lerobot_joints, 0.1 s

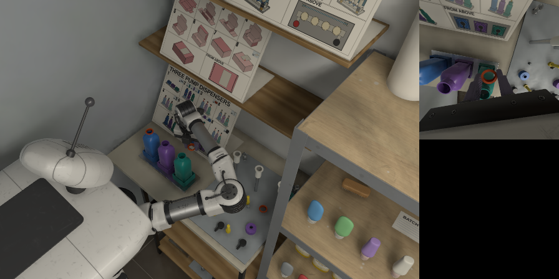R joints 45 101 -79 116 -79 93 -132, 670 107 188, 8 1 -100, 41 -91 2, 33. Torso joints 592. Base. Camera 5 -603 1423, 46 43 -78, 67 -74 -1
{"j1.pos": 45.4, "j2.pos": 101.3, "j3.pos": -78.6, "j4.pos": 115.9, "j5.pos": -79.0, "j6.pos": 93.1, "j7.pos": -132.3, "grip.pos": 30, "t1.pos": 591.8, "forward.pos": 0.0, "left.pos": 0.0, "turn_left.pos": 0.0}

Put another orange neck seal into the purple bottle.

{"j1.pos": 39.2, "j2.pos": 103.7, "j3.pos": -76.7, "j4.pos": 114.5, "j5.pos": -74.7, "j6.pos": 95.1, "j7.pos": -129.1, "grip.pos": 21, "t1.pos": 591.8, "forward.pos": 0.0, "left.pos": 0.0, "turn_left.pos": 0.0}
